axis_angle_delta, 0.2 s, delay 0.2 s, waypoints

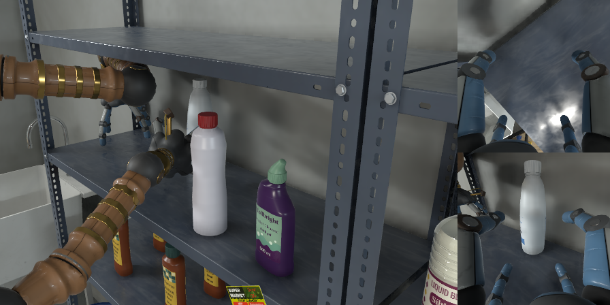R 606 488 107, 21 97 -11, 68 -22 -70, 158, tips 0 -89 178, 88 0 178, 0 89 179, -89 0 178. L 323 843 35, 12 3 -99, 83 -55 9, 195, tips 0 110 179, 110 0 179, 0 -110 179, -110 0 179. Camera 776 -664 498, -4 94 -34, 100 5 0

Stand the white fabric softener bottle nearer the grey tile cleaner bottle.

right position: 0.1 1.6 0.0; rotation: -0.77 0.62 0.16 0.1; gripper: 15.9; thumb: 0.0 0.0 0.0; index: 0.0 0.0 0.0; middle: 0.0 0.0 0.0; ring: 0.0 0.0 0.0
left position: -0.1 0.0 0.1; rotation: 0.12 -0.96 0.24 0.1
